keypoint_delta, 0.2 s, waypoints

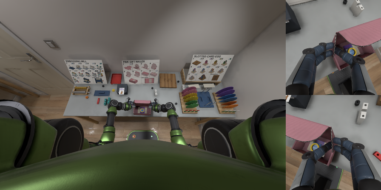R 90 915 331, -31 79 53, 92 10 39, 0, tips 0 -8 143, 12 7 144, -12 7 144. L -102 914 339, 36 79 50, 87 -10 -48, 0, tips 0 8 143, 12 -6 144, -12 -7 144. Base. Head 0 64. Camera 1048, 0 90 43, 100 0 0

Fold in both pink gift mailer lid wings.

R478512476519483534521484526t500509496i500493498m500492497 L520513474484483536481484529t500491496i500507497m500508496 B500500500 E500500
